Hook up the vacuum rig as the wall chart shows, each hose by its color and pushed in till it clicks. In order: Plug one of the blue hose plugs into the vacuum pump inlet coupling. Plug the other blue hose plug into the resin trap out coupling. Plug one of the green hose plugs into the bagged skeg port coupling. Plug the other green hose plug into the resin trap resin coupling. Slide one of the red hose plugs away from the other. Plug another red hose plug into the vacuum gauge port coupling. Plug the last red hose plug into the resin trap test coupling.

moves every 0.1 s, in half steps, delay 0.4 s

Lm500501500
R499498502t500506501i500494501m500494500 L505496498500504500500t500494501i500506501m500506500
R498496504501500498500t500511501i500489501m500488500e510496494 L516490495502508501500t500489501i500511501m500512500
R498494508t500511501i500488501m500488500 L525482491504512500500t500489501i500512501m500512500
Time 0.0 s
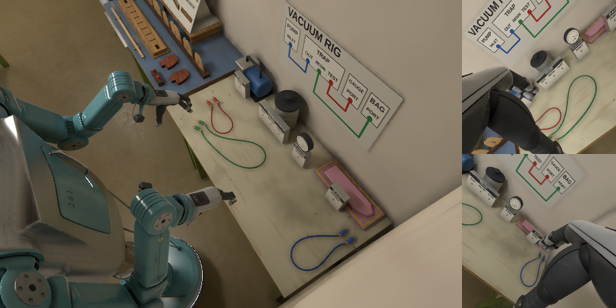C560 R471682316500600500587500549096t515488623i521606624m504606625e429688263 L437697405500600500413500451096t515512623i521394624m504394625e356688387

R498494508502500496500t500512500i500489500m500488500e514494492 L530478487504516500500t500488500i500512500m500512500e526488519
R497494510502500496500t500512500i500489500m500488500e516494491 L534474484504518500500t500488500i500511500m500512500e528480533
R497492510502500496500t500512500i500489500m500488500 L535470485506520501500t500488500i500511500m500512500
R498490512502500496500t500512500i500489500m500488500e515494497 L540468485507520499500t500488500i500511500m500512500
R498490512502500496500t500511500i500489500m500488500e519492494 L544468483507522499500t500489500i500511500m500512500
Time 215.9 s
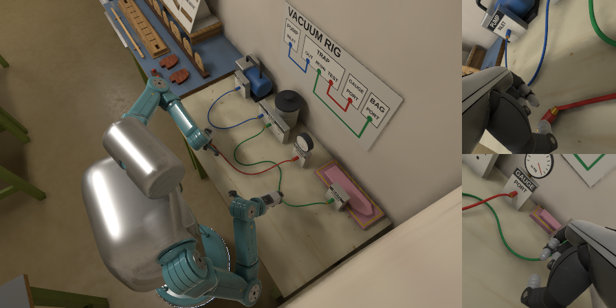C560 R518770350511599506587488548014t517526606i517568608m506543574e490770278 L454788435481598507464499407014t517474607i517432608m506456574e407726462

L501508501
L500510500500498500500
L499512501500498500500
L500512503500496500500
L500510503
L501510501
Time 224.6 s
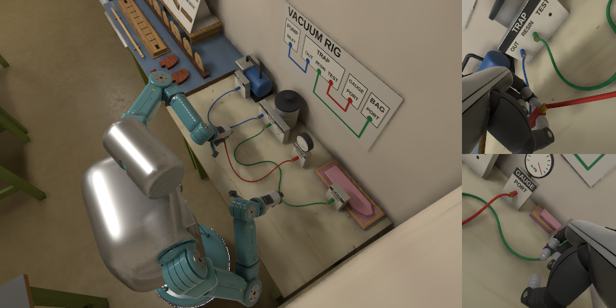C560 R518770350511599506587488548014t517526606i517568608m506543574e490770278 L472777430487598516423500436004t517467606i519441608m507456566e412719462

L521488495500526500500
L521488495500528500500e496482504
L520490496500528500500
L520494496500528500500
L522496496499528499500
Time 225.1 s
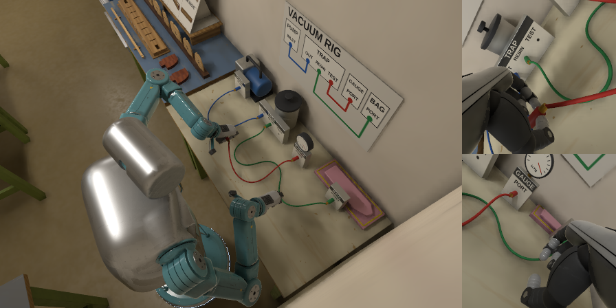C560 R518770350511599506587488548014t517526606i517568608m506543574e490770278 L477773429491598518410500457004t517467606i518441608m507456566e410716463

L522498496499528499500
L521500498500528500500
L522500496500528500500
L522500496500526500500
L522500496499526499500
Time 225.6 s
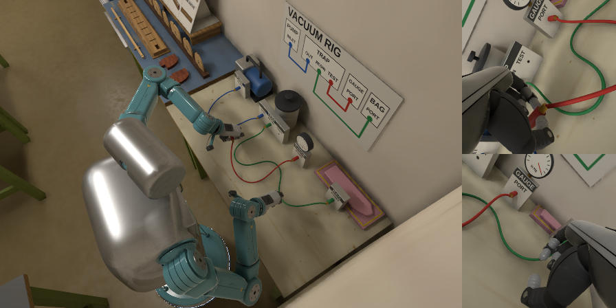C560 R518770350511599506587488548014t517526606i517568608m506543574e490771278 L483771428496598520402500481004t517467606i518441608m507456566e409713464

L522502496499528499500
L522502496500528500500
L521502495500528500500
L520502496500528500500e507488498
L521504498500526500500
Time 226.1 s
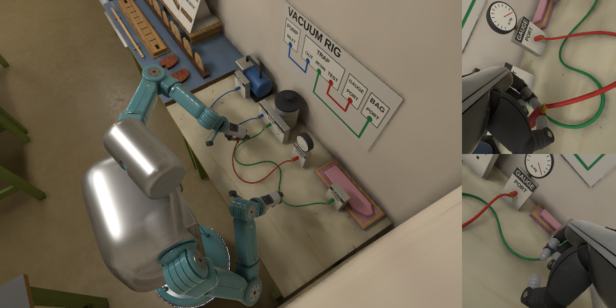C560 R518770350511599506587488548014t517526606i517568608m506543574e490771278 L489772427501598520400500506004t517467606i518441608m507456566e408712464

L521504498499526499500
L521504498500526500500
L520504499500526500500
L518504498500526500500
L518504498500526500500
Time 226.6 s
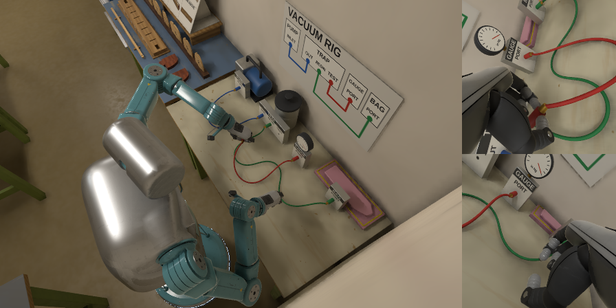C560 R518770350511599506587488548014t517526606i517568608m506543574e490770278 L495772426506598520405500531004t517467606i518441608m507456566e410710464

L520504499500524500500
L520506499500522500500
L520506499499522499500
L517506499500522500500
L516508501500522500500
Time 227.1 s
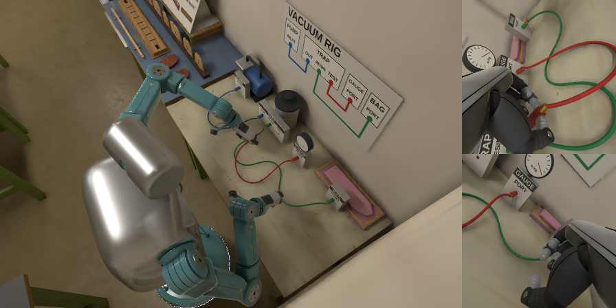C560 R518770350511599506587488548014t517526606i517568608m506543574e490770278 L501773425510598518415499553004t517467606i519441608m507456566e414709463

L516512501501522499500
L516514501501520499500
L513514501500520500500
L513514501500518500500
L513514501500516500500
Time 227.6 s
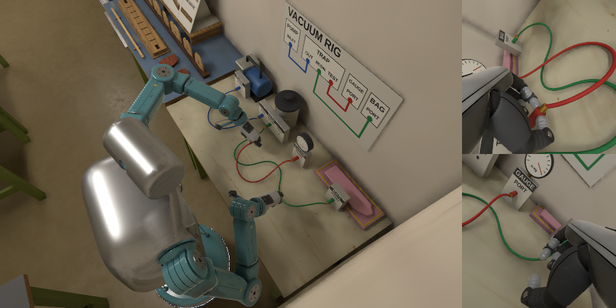C560 R518770350511599506587488548014t517526606i517568608m506543574e490770278 L506775425514598515428500569004t517467606i519441608m507456566e418710462

L511514502500516500500e518506492
L511510502501516499500
L511510502501514499500
L510512501500512500500
L510510501500510500500
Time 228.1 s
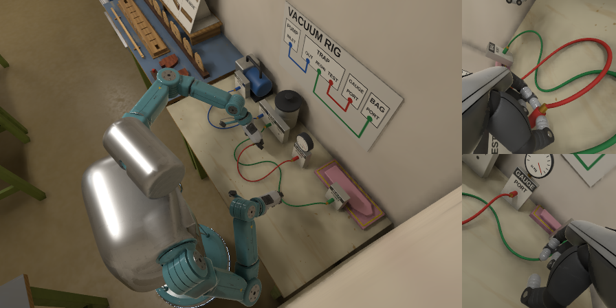C560 R518770350511599506587488548014t517526606i517568608m506543574e490770278 L509779425517598513440500580004t517467606i519441608m507456566e423714460

L504506501500506500500
hold
L500500500
hold
hold
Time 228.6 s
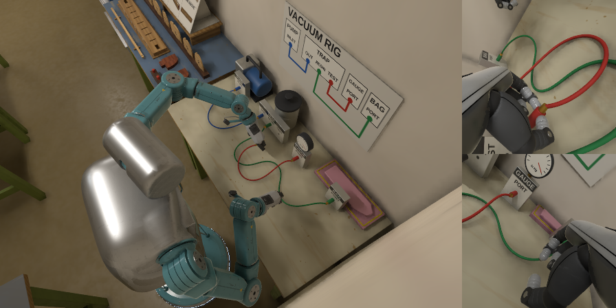C560 R518770350511599506587488548014t517526606i517568608m506543574e490770278 L512782426518598511450500586004t517467606i519441608m507456566e427716458

L504502501
L510502504
L512504505
L509504505499500501500
L509504505
L509502505
L510502504
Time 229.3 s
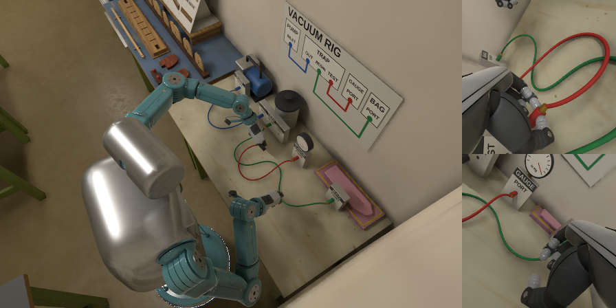C560 R518770350511599506587488548014t517526606i517568608m506543574e490770278 L514782426519598511450500587004t517467606i519441608m507456566e428717458

L510502504
L510504504
L510504507
L509502505500502503500
L509502505
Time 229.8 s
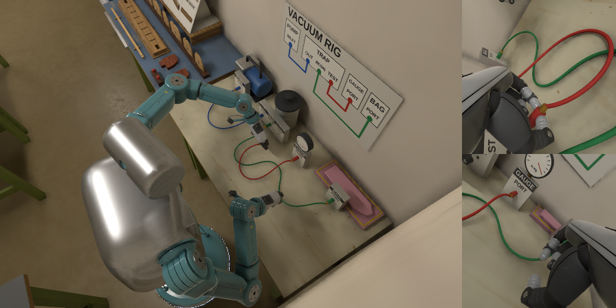C560 R518770350511599506587488548014t517526606i517568608m506543574e490770278 L516783427518598510450500587004t517467606i519441608m507456566e430718456

L512502505500500500500
L512502505
L510500507
L509500505
L510502507
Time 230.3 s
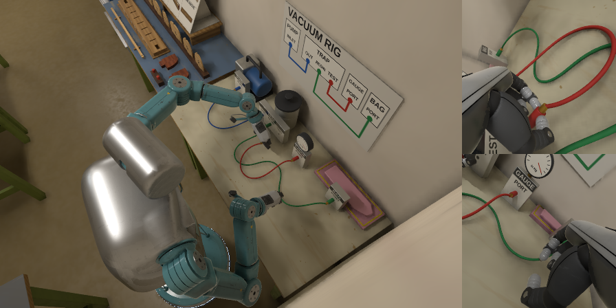C560 R518770350511599506587488548014t517526606i517568608m506543574e490770278 L518784429517598510451500587004t517467606i519441608m507456566e433719455

L512502505
L512502505
L510500507
L510500507
L510500504
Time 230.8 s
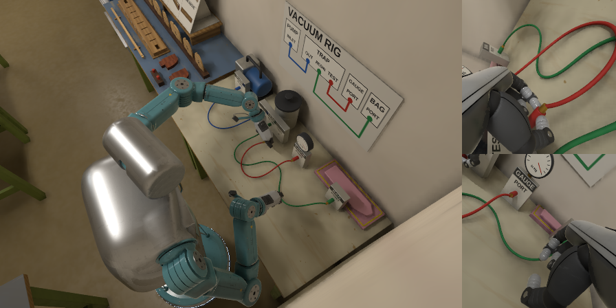C560 R518770350511599506587488548014t517526606i517568608m506543574e490770278 L521784430517598510451500587004t517467606i519441608m507456566e435720453

L510500504
L510500507
L510502507
L510502507
L512500505
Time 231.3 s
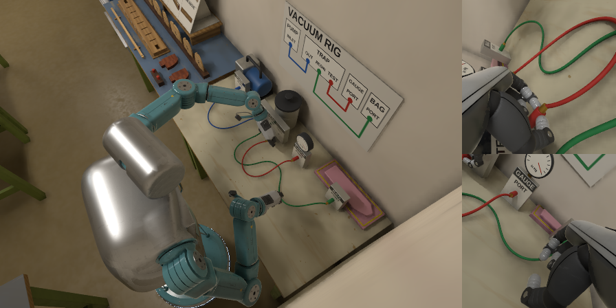C560 R518770350511599506587488548014t517526606i517568608m506543574e490770278 L524785432517598510451500587004t517467606i519441608m507456566e438721451

L510500504
L506500503
hold
hold
hold
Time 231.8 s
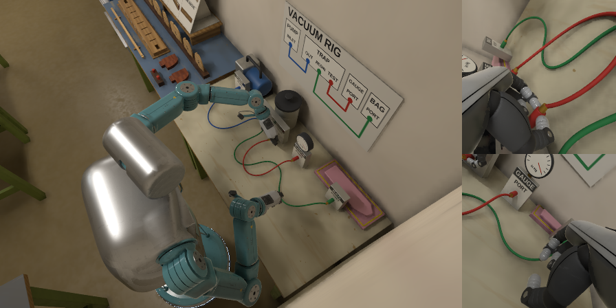C560 R518770350511599506587488548014t517526606i517568608m506543574e490770278 L527785433517598510451500587004t517467606i519441608m507456566e440721449

L501500501
L503500503
L503500503
hold
L501500501
L503500503
L503500503
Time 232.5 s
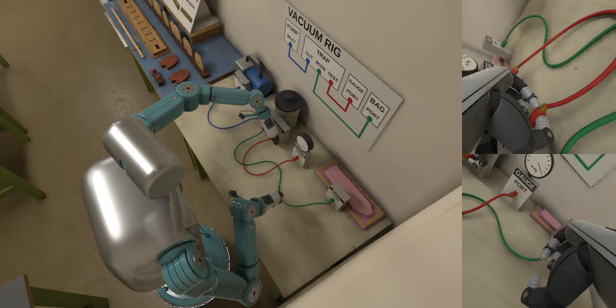C560 R518770350511599506587488548014t517526606i517568608m506543574e490770278 L528785434517598510451500587004t517467606i519441608m507456566e441721448

L503500503
L504500501
L504500501
hold
L503500503
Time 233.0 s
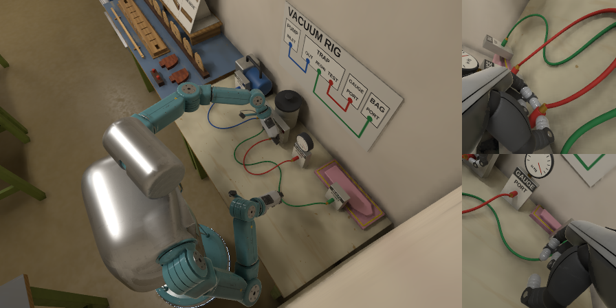C560 R518770350511599506587488548014t517526606i517568608m506543574e490770278 L528785435517598510451500587004t517467606i519441608m507456566e442722448

hold
L504500501
hold
L503500503
L503500503
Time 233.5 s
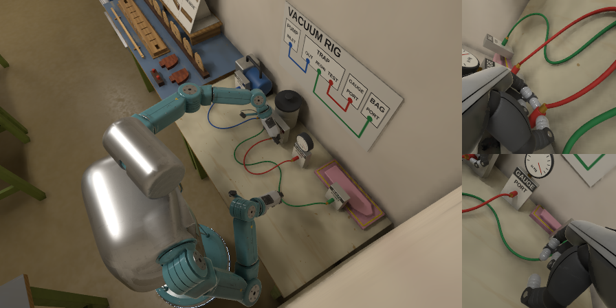C560 R518770350511599506587488548014t517526606i517568608m506543574e490770278 L529785435517598510451500587004t517467606i519441608m507456566e443722447

L506498503t500499500
L506498503t500498500i500505498m500500499
L500500500t500497499i501505497m500500498
Lm500500498
Lm500500498
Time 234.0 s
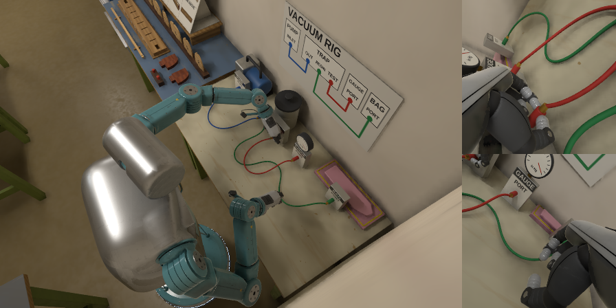C560 R518770350511599506587488548014t517526606i517568608m506543574e490770278 L530785435517598510451500587004t518467606i519441607m507456566e444722446

hold
hold
hold
Lt500496498i500505498m500499499
Lt500494497i501507497
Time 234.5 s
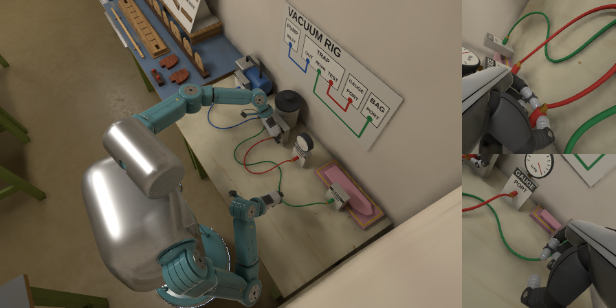C560 R518770350511599506587488548014t517526606i517568608m506543574e490770278 L530785435517598510451500587004t518468607i519442607m507456564e444722446

Lt500493497
Li501508497
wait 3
L501498501
L503498503
hold
L504500504t501491495i502509495
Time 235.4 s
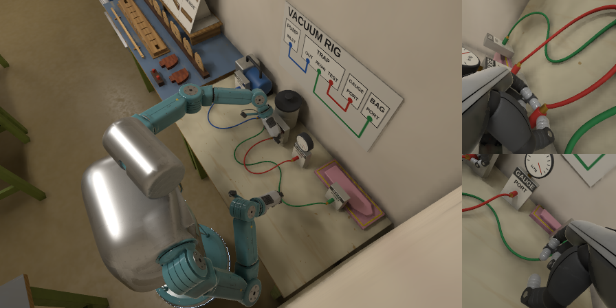C560 R518770350511599506587488548014t517526606i517568608m506543574e490770278 L530785435517598510451500587004t518467607i518442608m507455563e444722446

Lt501489494i502511494
L507500504t501487494i503512493
Lt501486493i503514492
L506500503t501484492i501515491
L506500500t500483491i498515490
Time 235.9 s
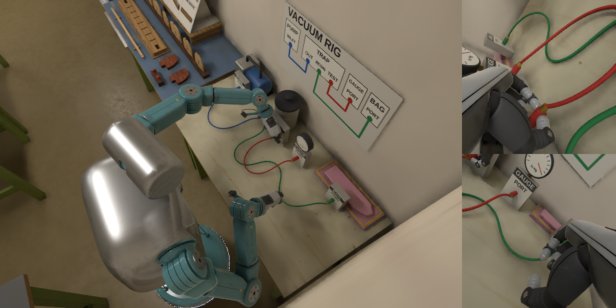C560 R518770350511599506587488548014t517526606i517568608m506543574e490770278 L530785435517598510451500587004t518467607i518442607m507455563e444722446

L504500504
L506498505
L507498507
hold
L507500507
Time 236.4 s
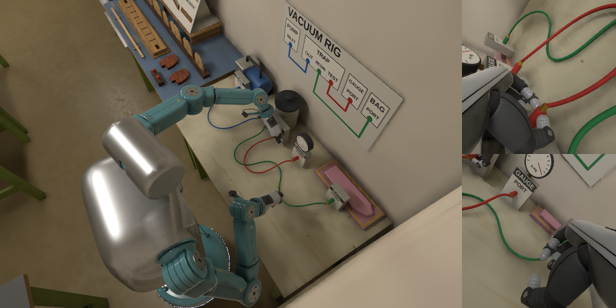C560 R518770350511599506587488548014t517526606i517568608m506543574e490770278 L531785436517598510451500587003t519467606i519443607m507455563e445722445

L509500508
L510498507
L510498507
L510498509
L510498509
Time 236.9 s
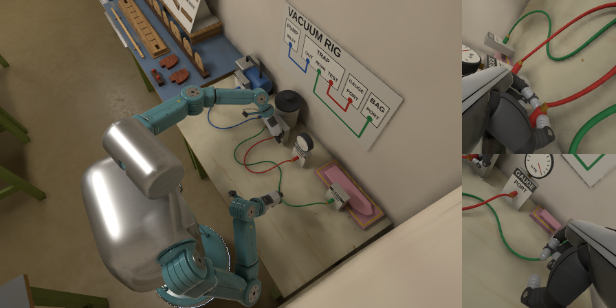C560 R518770350511599506587488548014t517526606i517568608m506543574e490770278 L531785436517598510451500587003t519467606i519443607m507455563e446722444

hold
L507498507
L509498508
L512498508
L513498509
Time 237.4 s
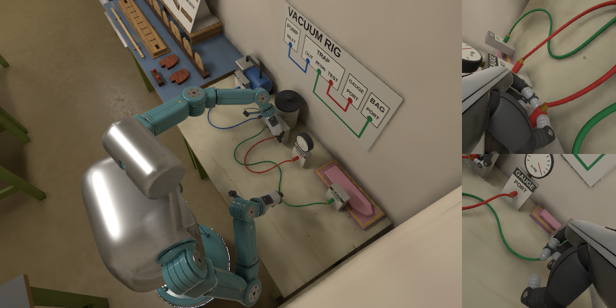C560 R518770350511599506587488548014t517526606i517568608m506543574e490770278 L532785437517598510451500587003t519467606i519443607m507455563e448722443

hold
hold
L510498509500498500500
hold
hold
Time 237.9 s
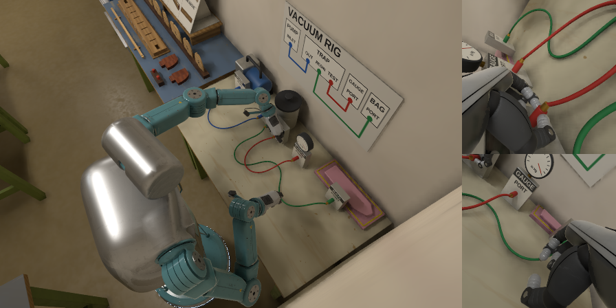C560 R518770350511599506587488548014t517526606i517568608m506543574e490770278 L533785437517598510451500587003t520467606i519443607m507455563e449723442

L507498507
L506498505
L504498504
L501498501
L499498501
L497498500
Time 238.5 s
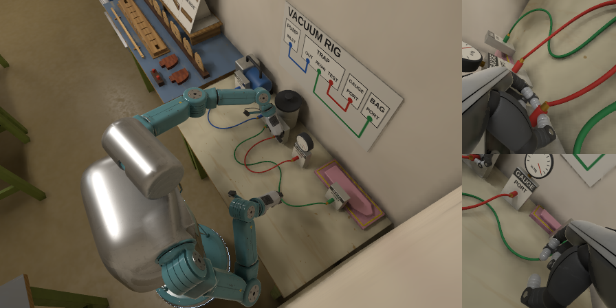C560 R518770349511599506587488548014t517526606i517568608m506543574e490770278 L533785437517598510451500587003t520467606i519443607m507455563e449723442

L497498500
L496498499
Lt501487493i502512493
hold
Lt502485492i502514491
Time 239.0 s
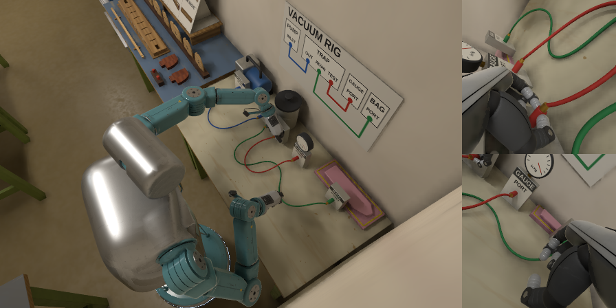C560 R518770350511599506587488548014t517526606i517568608m506543574e490770278 L532785437517598510451500587003t519467606i519442608m507455563e447722443

Lt502484491i502516490
hold
hold
L499500499t501491496i501508496
L500502500t501500500i501500500
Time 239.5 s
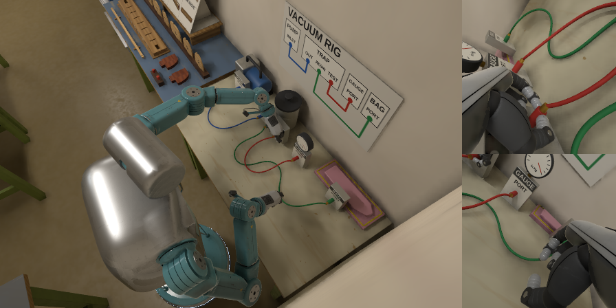C560 R518770350511599506587488548014t517526606i517568608m506543574e490770278 L532785437517598510450500587003t518467606i520442608m507455563e447722444

Lt500501500
Lt500502500i501499500
Lt500502499i500499499
L499498501t500503500i500498499
L493486496t499508501i498492499m500501504
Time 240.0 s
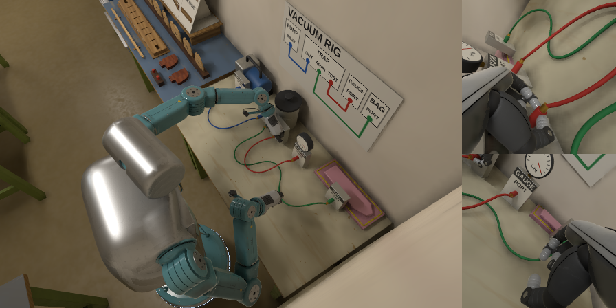C560 R518770350511599506587488548014t517526606i517568608m506543574e490770278 L532785437517598510450500587004t518467607i519441609m507455563e447722443

L487474494t499506501i498491499m500502507
L484468491t499502500i498495500m500502507
L484466491t500499499m500500506
L480468492500498500500m500500505
L473468494500494500500i500501500e465474530
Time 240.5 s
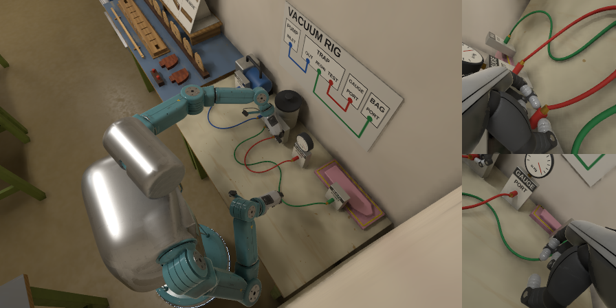C560 R518770350511599506587488548014t517526606i517568608m506543574e490770278 L531783436517598510451500587013t518474607i518435608m507455565e446722444

L460470499500488500500
L452468505500484500500
L445470512500478500500
L441470517499474499500
L439474517499472499500
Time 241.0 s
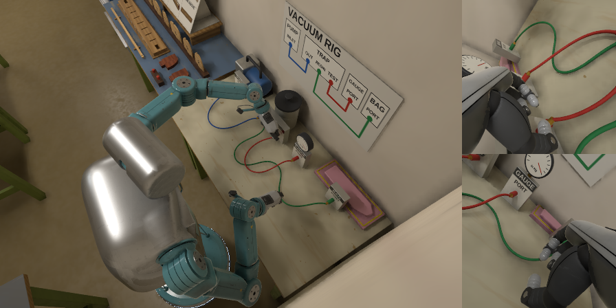C560 R518770350511599506587488548014t517526606i517568608m506543574e490770277 L525774434517598511448499585014t517474606i517432608m507457574e438717452

L439478517500472500500
L443478518500472500500
L443480518499474501500e434476516
L441480517499474501500
L440482518500474500500
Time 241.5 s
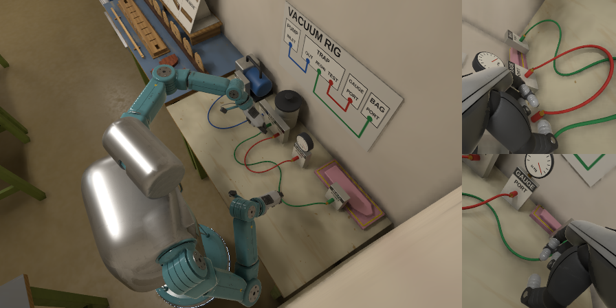C560 R518770350511599506587488548014t517526606i517568608m506543574e490770277 L510767438515598515430500571014t517474606i517432608m507457574e420710461

L440484518500474500500
L443486518499474501500
L444488520499474501500
L444488522500474500500
L445488525501474501500
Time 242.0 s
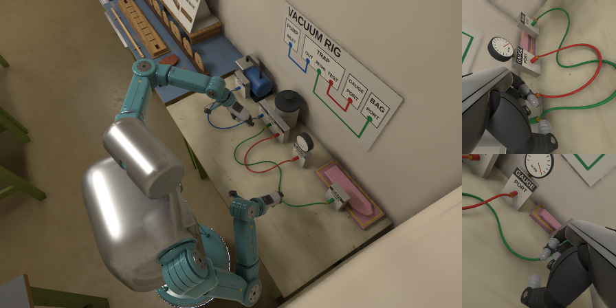C560 R518770350511599506587488548014t517526606i517568608m506543574e490770278 L494762443511598518415500552014t517474606i517432608m507457574e402705465

L447488525501476501500
L447490525499476501500
L449492526499476501500
L453492528500478500500
L457494526500478500500
